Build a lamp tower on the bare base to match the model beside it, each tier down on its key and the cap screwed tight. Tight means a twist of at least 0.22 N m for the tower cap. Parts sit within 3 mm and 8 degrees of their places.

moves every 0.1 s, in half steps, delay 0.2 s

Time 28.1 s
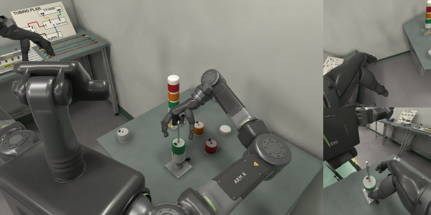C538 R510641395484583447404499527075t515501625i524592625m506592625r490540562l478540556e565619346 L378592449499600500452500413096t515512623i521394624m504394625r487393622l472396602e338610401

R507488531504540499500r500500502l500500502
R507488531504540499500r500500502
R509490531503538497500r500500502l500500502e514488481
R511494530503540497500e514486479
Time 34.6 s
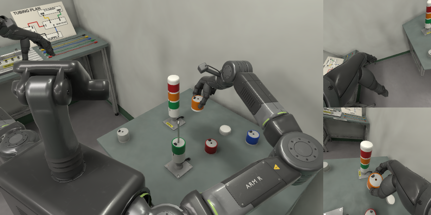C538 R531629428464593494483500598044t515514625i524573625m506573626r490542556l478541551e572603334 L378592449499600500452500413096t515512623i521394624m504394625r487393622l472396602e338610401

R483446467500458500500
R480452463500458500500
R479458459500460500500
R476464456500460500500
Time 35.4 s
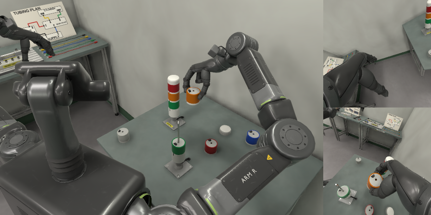C538 R523612413473593476432499573044t515514625i524573625m506573626r490543556l478541551e567599340 L378592449499600500452500413096t515512623i521394624m504394625r487393622l472396602e339610402

R472488447498460500500e495502505
R472488445500460502500
R475494448500464502500
R481498457500470500500
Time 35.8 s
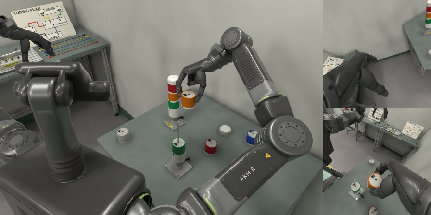C538 R517608402481593468414499551044t515514625i524573625m506573626r490543556l478541551e566598341 L378592449499600500452500413096t515512623i521394624m504394625r487393622l472396602e338610401

R488498474
R496498491498494500500
hold
hold
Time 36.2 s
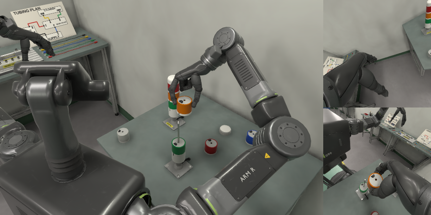C538 R514608395486593466407499535044t515514625i524573625m506573626r490543556l478541551e566599342 L378592449499600500452500413096t515512623i521394624m504394625r487393622l472396602e338610401

Rt502513498
R495498487
R483498469
R477502458
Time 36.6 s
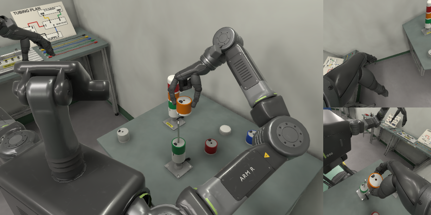C538 R514608396486593465406499535044t515515624i524573626m506573626r490543556l478541551e566599342 L378592449499600500452500413096t515512623i521394624m504394625r487393622l472396602e338610401

R480506461e515502476
R486508474
R495510487
R499514494
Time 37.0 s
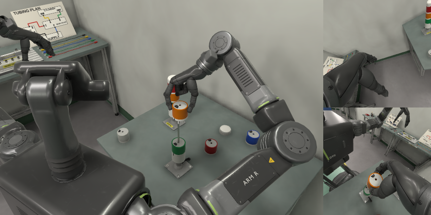C538 R510609389486593465406499535044t516515624i524573626m506573626r490543556l478541551e569600337 L378592448499600500452500413096t515512623i521394624m504394625r487393622l472396602e338610401

R502516498
R502522498
R501534496
R499552496
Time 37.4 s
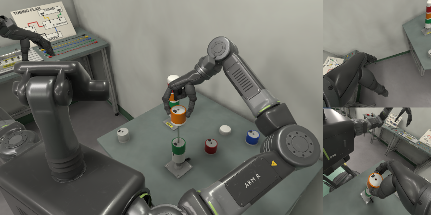C538 R509612388486593465406499535044t516515624i524573626m506573626r490543556l478541551e570602337 L378592449499600500452500413096t515512623i521394624m504394625r487393622l472396602e338610401

R499568496
R501576496t500512499m500494498e511536485
R501580496e511536483
R502566498
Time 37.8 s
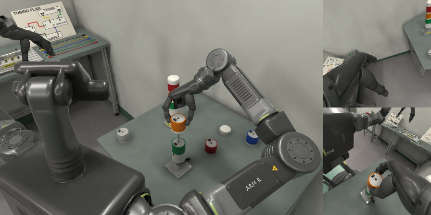C538 R509624388486593465406499535044t516514624i524573626m506573625r490543556l478541551e572609335 L378592449499600500452500413096t515512623i521394624m504394625r487393622l472396602e338610401

R502540498
R502520498
R502512498
R500508498
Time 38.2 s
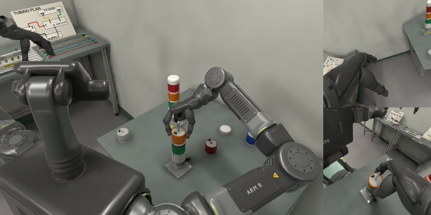C538 R509636388486593465406499535044t515514625i524573626m506573625r490543556l478541551e573614333 L378592449499600500452500413096t515512623i521394624m504394625r487393622l472396602e338610401

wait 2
R502500498t500506499i499497499m500497499
R502498498t499500500i500501500m500500501
Rt500499500m500501500
R502496498t500499500i500502500m500502500
R502494498t500498500i500502500m500502499
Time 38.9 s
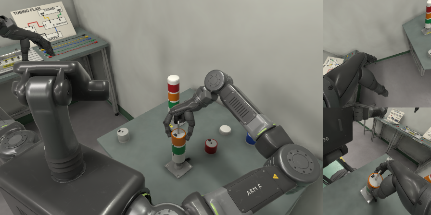C538 R509637388486593465406499535046t515513625i524574625m507574626r490543556l478541551e573614333 L378592449499600500452500413096t515512623i521394624m504394625r487393622l472396602e338610401

R502490498502502500500t500499500i500501500m500501500
R503484503502510500500t500495500i500507500m500507500r500499501l500499501
R506476509500520500500t500498500i500505500m500505500r500499502l501498503
R514470517500530500500t500494500i500510500m500510500r500498506l500498505
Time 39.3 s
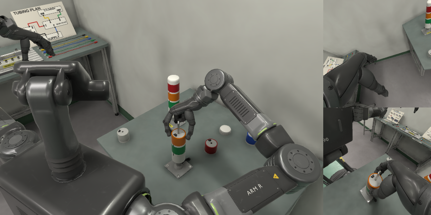C538 R509636388486593466407499538051t515511625i524577625m507576625r490543556l478541551e573614333 L378592449499600500452500413096t515512623i521394624m504394625r487393622l472396602e338610401

R518470525500536500500t500490500i500512500m500512500r500499504
R521472532500538500500t500492500m500511500
R524478534500538500500t500496500r500498503l501500502e505480485
R526482535502540500500r500498503e507480484 Le502502502
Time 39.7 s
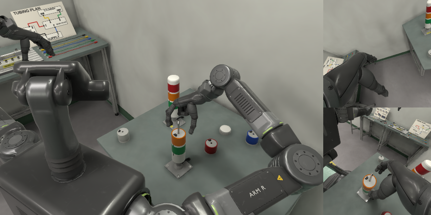C538 R512630394478593470419500558074t515501625i524590626m507590625r490541561l478539556e574611330 L378592449499600500452500413096t515512623i521394624m504394625r487393622l472396602e338610401

R526486535502540500500r500499503e507484484
R530494535500540500500l500500502e505492487
R533496532500538500500r500501501e504492483
R536506525502538500500r500501501e508496478 Le500502502
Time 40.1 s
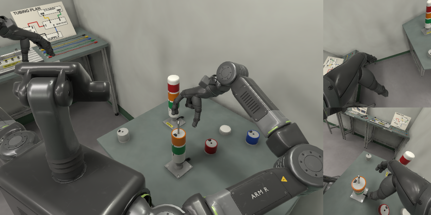C538 R517628402471593477438500578076t515501625i524592625m507592625r490539564l479539558e576608327 L378592449499600500452500413096t515512623i521394624m504394625r487393622l472396602e338610401

R537516519502538500500r500501501l500500501e512500471
R539526510500538500500r500500501
R538528506500540500500r500500501
R536530498502540500500
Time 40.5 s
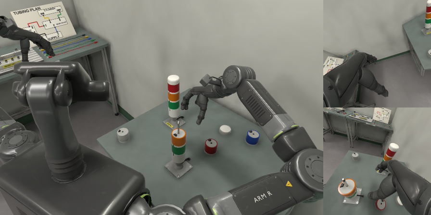C538 R524631406466593486461500592076t515501625i524592625m507592625r490540565l479539559e578608322 L378592449499600500452500412096t515512623i521394624m504394625r487393622l472396602e339610402

R534534495502538500500
R533536493500538500500
R529538494500538500500
R528540496500540500500
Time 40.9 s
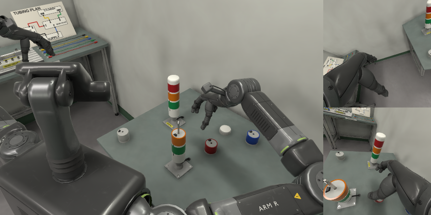C538 R531638407463593496487499599076t515501625i524592625m507592625r490540566l479539560e580609314 L378592448499600500452500413096t515512623i521394624m504394625r487393622l472396602e339610402

R526542497500540500500
R522542497500540500500e503500477
R520542498500538500500
R518540498500538500500
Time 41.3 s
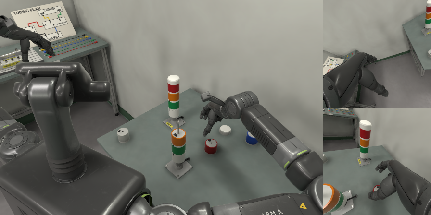C538 R536647407463593506516500599076t515501625i524592625m507592625r490540566l479539560e581610308 L378592449499600500452500413096t515512623i521394624m504394625r487393622l472396602e339610402

R516544501500540500500
R515544501500540500500
R513546501500538500500
R511542502502536500500
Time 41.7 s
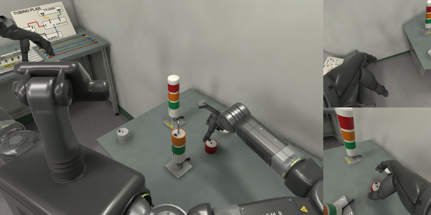C538 R539655408466593516541500591076t515501625i524592625m507592625r490540566l479539560e581612307 L378592448499600500452500413096t515512623i521394624m504394625r487393622l472396602e338610401

R509534502502532500500
R506520499500520500500
R504508499
R502500498
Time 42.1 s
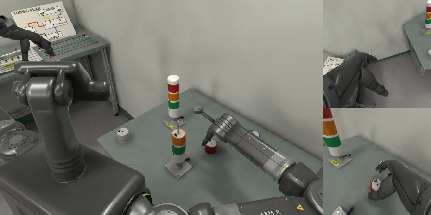C538 R541662408470593523560499580076t515501625i524592625m507592625r490540566l479539560e581616309 L378592449499600500452500413096t515512623i521394624m504394625r487393622l472396602e338610401

hold
hold
R508504490t500501500i499499500m500499500
R513512485t500505500i499497500m500497500r500500499l500500499
R513526483t500504500i500496500m500496500r499500500l501500500e503504483
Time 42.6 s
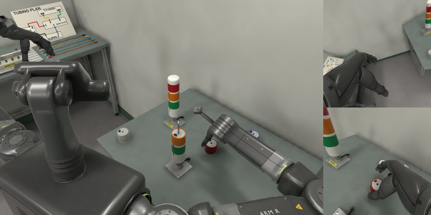C538 R541663408471593523560499580076t515501625i524592625m507592625r490540566l479539560e581616308 L378592449499600500452500413096t515512623i521394624m504394625r487393622l472396602e338610401

R508536488500500500500i500498500m500498500
R505538493t500507500i500496500m500496500r500501498l500500499
R503530495t500503500i500496500m500495500r500500501l500500501
R502516498t500508500i500491500m500490500r500500501
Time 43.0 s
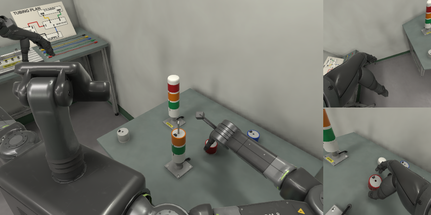C538 R543669406471593523560499580069t515505625i524589625m507589625r490540566l479539559e581618306 L378592448499600500452500413096t515512623i521394624m504394625r487393622l472396602e339610402

Rt500510500i500488500m500488500l500500501
Rt500510500i500488500m500488500
Rt500510500i500495500m500495500
R502498500t500499500i500499500m499500500
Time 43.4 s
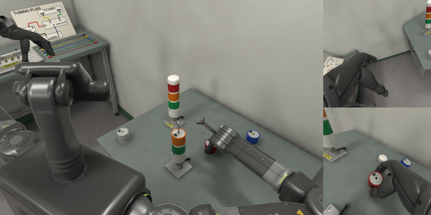C538 R543672406471593523560499580048t515515625i524578626m507578625r490540566l479539560e581619306 L378592449499600500452500413096t515512623i521394624m504394625r487393622l472396602e339610402

Rt500504499i500499499m500499499r500500499l500500499
R502496498t500508498i499496499m500496498r500500497l501500497
R502494498t501511498i499495499m500495499
R502482498500492500500r500500497l501501497
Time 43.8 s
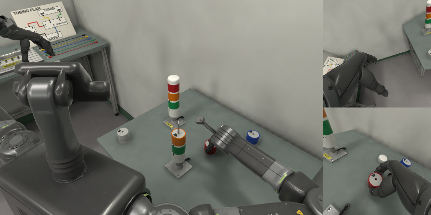C538 R543672406471593523560499580045t515516624i524576625m506576625r490540565l478539559e581619306 L378592449499600500452500413096t515512623i521394624m504394625r487393622l472396602e339610402

R502470500500480500500t501511498i500493499m500493499r500500497l501501497
R502456502502470500500t501511499
R502450500500464500500r500500497l500500498
R500444500500460500500r500501497l500500498
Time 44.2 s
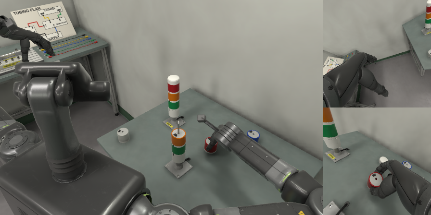C538 R543667406469593519550499586044t515516624i524575625m506575625r490540561l479540555e582617304 L378592449499600500452500413096t515512623i521394624m504394625r487393622l472396602e339610402

R500442502500460500500
R498444502500460500500r500501497l500501498e498476502
R496444501500460500500 Le497498497
R494442499500460502500
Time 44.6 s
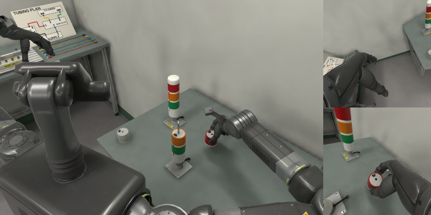C538 R543656406465593509525499597044t515516624i524574625m506575625r490541558l479540553e582612304 L378592449499600500452500413096t515512623i521394624m504394625r487393622l472396602e338610401

R493444497500458502500r500501499l500501499
R494442499500458500500
R491444498500458500500
R489444498500460500500r500501499
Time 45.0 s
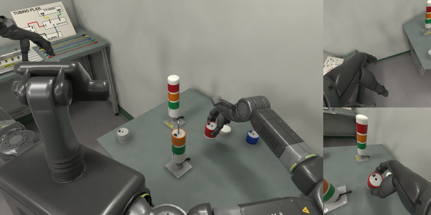C538 R542645406463593499496500600044t515516624i524574625m506575625r490542557l478542551e581610307 L378592449499600500452500413096t515512623i521394624m504394625r487393622l472396602e338610401

R489446498502460500500e493484534
R487446497500460500500
R487446495500460500500
R485444495500460500500
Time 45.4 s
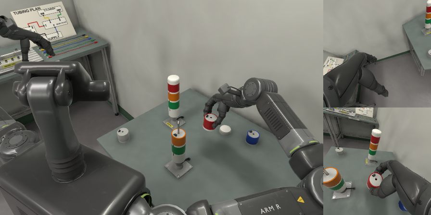C538 R540634405465593489468499595044t515516624i524574625m506575625r490542556l478542551e580607314 L378592449499600500452500413096t515512623i521394624m504394625r487393622l472396602e339610402

R484446493500460500500
R480448492500460500500
R478450492500460500500
R472452492500460500500
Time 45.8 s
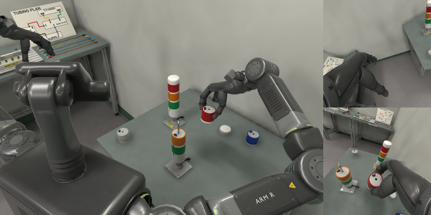C538 R536623404469593480443499582044t515516624i524574625m506575625r490542556l478542551e577604323 L378592449499600500452500413096t515512623i521394624m504394625r487393622l472396602e339610402

R469456488500460500500e475476546
R463460488500460500500e474476542
R460462484500460500500e473478545
R455472483498460500500e472486543
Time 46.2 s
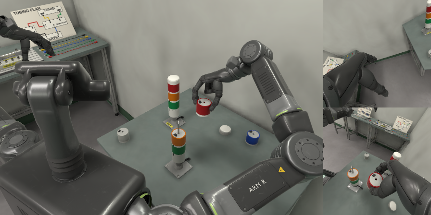C538 R530614402476593472422499563044t515516624i524574625m506575625r490542556l478542551e572600333 L378592449499600500452500413096t515512623i521394624m504394625r487393622l472396602e338610401

R454472483500460500500e472486541 Le502500502
R451480482500460500500e471488539
R449484480500460500500 Le503504503
R451488482500464500500
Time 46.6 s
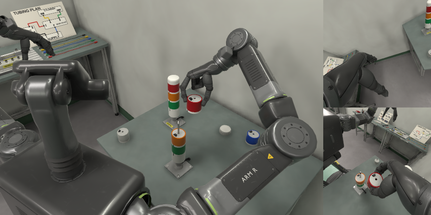C538 R521609399485593466408499539044t515516624i524574625m506575625r490542556l478542551e566597341 L378592449499600500452499413096t515512623i521394624m504394625r487393622l472396602e338610401

R459496482498470500500
R475496489500480502500
hold
R501498496500500500500
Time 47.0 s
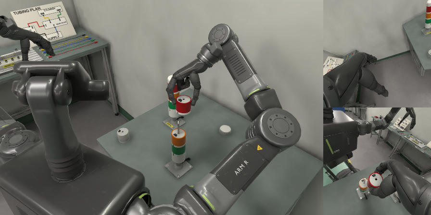C538 R513608397493593464402499518044t515516624i524574625m506575625r490542556l478542551e562597347 L378592449499600500452500412096t515512623i521394624m504394625r487393622l472396602e339610401

hold
hold
R491500475
R485502456e521502475
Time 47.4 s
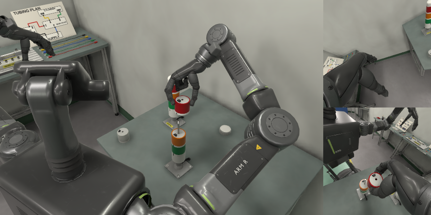C538 R513608396493593464402499518044t515516624i524574625m506575625r490542556l478542551e562597347 L378592449499600500452500413096t515512623i521394624m504394625r487393622l472396602e339610401

R484504452e522502471
R488506462e516504480
R491508477e510506488
R498514490
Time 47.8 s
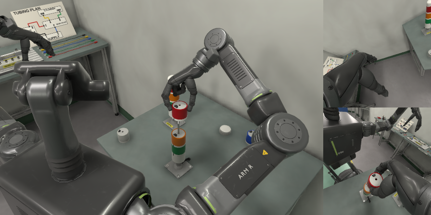C538 R510609389493593464402499518044t515516624i524574625m506575625r490542556l478542551e566597342 L378592448499600500452500413096t515512623i521394624m504394625r487393622l472396602e338610401

R502514498
R502518498
R502524498500498500500
R501532496500496500500
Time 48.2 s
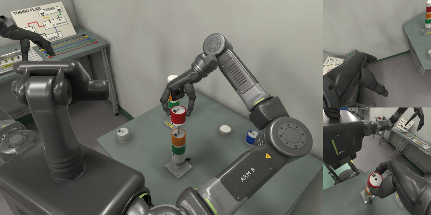C538 R509613388493593464402499518044t515516624i524574625m506575625r490542556l478542551e567600341 L378592449499600500452500413096t515512623i521394624m504394625r487393622l472396602e338610401

R501546496500496500500
R501552494500496500500
R501542496e505518495
R499524496 Le500500500
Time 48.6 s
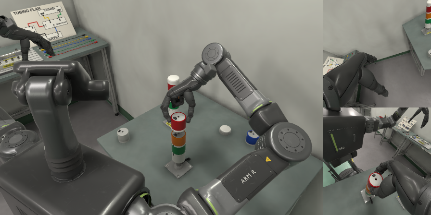C538 R509622388494593463401500516044t515516624i524574625m506575625r490542556l478542551e568605340 L378592449499600500452500413096t515512623i521394624m504394625r487393622l472396602e338610401

R500514498
R501512496
R502506498
hold
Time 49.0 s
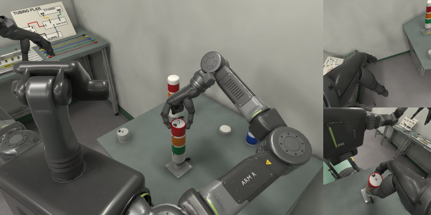C538 R509626388494593463401499515044t515516624i524574625m506575625r490542556l478542551e569607340 L378592449499600500452500413096t515512623i521394624m504394625r487393622l472396602e338610401

hold
R501500496t501506500i499497500m500497500
Rt499500500i499500500m500500501
R501498496t500499500i500501500m500501500
Rt500499500i500502500m500502500
R502494498t500498500i501502500m500502499
R502490498t500501500i501500500m500500499
R503482503500502500500t500495500i500506500m500506500r500499501l500499501
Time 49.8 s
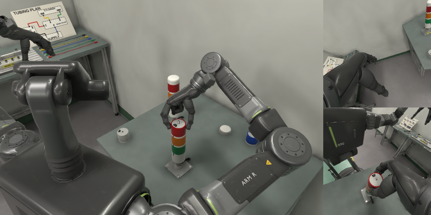C538 R509626387494593463401500515048t515514625i524576625m506577625r490542556l478542551e569607340 L378592449499600500452500413096t515512623i521394624m504394625r487393622l472396602e339610401

R506476511500508500500t500498500i499504500m500504500r500497503l500500503
R512470528500514500500t500493500i499509500m500509501r500498506l501498505
R518466547502518500500t500493500i500509500m500508500l500499503
R527466570504524499500i500508500m500507500r500500503l501498504e478472523
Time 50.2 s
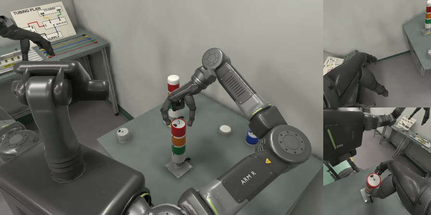C538 R511621390492593463402500520056t515510625i524582625m507582625r490540559l478541554e568604341 L378592449499600500452500413096t515512623i521394624m504394625r487393622l472396602e339610401

R538472584508528498500r500500502e477470525
R554494583510530498500r500500502l501499503e483482518
R569516575513532495500r500500502
R577534565513532493500r500500502
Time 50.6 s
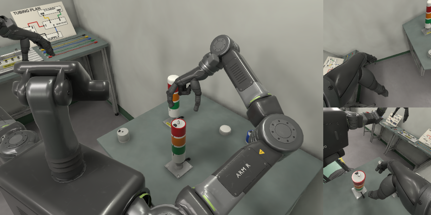C538 R517617406486594469407499538070t515504625i524589625m507589625r490540563l479539558e564600346 L378592449499600500452500413096t515512623i521394624m504394625r487393622l472396602e339610402

R579548555512532491500r500500502l500500501
R582558548514532491500
R581562542514532491500
R580570538512532491500e516524480
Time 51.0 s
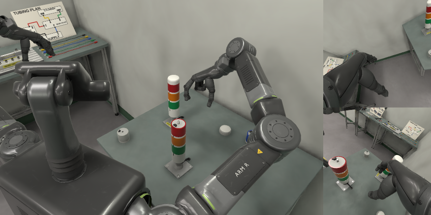C538 R533626419485597480418499557070t515504625i524589625m507589625r490540565l479539559e565603345 L378592449499600500452500413096t515512623i521394624m504394625r487393622l472396602e339610402

R573574534512532489500
R566580531512532489500
R558588531510532488500
R551594530510532488500
